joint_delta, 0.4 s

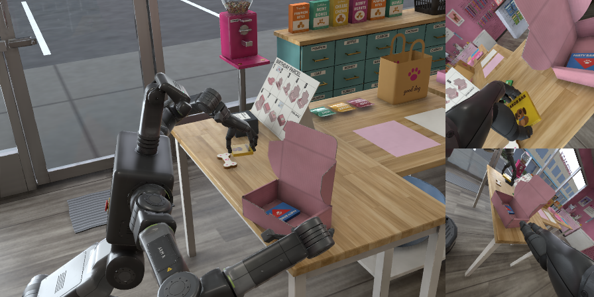R joints 85 81 -54 94 127 -80 -55, 467 -370 902, 6 16 -98, 34 92 18, 30, tips 55 104 74, 27 143 97, 5 153 102, -18 145 97, -40 123 85. L joints 80 76 -37 139 77 -95 57, 407 285 906, 0 0 -100, -100 -1 0, 71, tips 15 -7 124, 21 -95 127, 4 -92 125, -12 -91 122, -28 -91 108. Torso joints 133. Base. Camera 152 -1347 1738, 10 89 -45, 99 -14 -5

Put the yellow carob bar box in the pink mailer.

R499501500501501501499500i500500500m500501499r500500500 L635288367539456332733485t498485499i500502500m500510499r500503500l500500500 B500500500
